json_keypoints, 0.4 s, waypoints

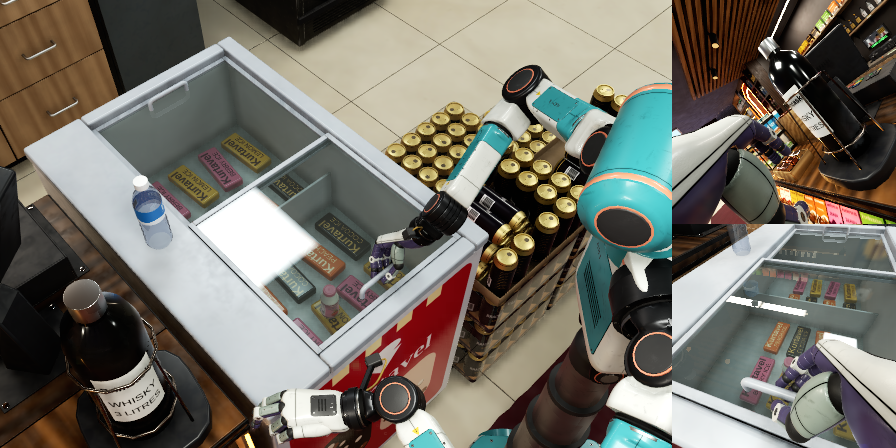R 408 -225 316, 20 57 -80, 67 -68 -31, 10, tips 15 41 120, 21 69 122, 4 62 123, -13 59 119, -28 66 108. L 591 205 528, 57 4 -82, -82 -7 -58, 55, tips 16 -12 122, 24 -82 123, 6 -82 123, -9 -31 78, -18 -32 70. Camera 466 677 1683, 3 -61 -79, -100 -4 -1
{"right": {"points": [383.5, -292.5, 412.2, 398.0, -214.5, 321.0, 417.9, -234.6, 311.8], "thumb": [14.7, 40.5, 119.8], "index": [21.2, 68.6, 122.3], "middle": [4.2, 61.9, 123.3], "ring": [-12.5, 59.4, 118.6], "little": [-28.3, 65.9, 107.9]}, "left": {"points": [522.2, 200.2, 626.1, 560.6, 202.7, 506.4, 621.5, 207.8, 549.4], "thumb": [15.5, -12.5, 121.8], "index": [24.3, -81.8, 122.7], "middle": [5.9, -82.4, 122.8], "ring": [-8.6, -31.1, 78.2], "little": [-18.3, -32.4, 70.1]}}

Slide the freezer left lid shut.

{"right": {"points": [382.1, -296.0, 420.8, 391.2, -212.7, 331.8, 422.2, -244.2, 317.6], "thumb": [14.8, 30.2, 121.9], "index": [21.2, 74.3, 122.8], "middle": [4.2, 66.9, 122.7], "ring": [-12.5, 67.0, 119.7], "little": [-27.2, 70.4, 107.9]}, "left": {"points": [522.0, 200.4, 626.1, 560.3, 202.9, 506.4, 621.4, 208.0, 549.5], "thumb": [15.5, -12.2, 121.8], "index": [24.3, -81.1, 122.7], "ring": [-9.2, -31.4, 77.6], "little": [-18.0, -32.6, 70.8]}}
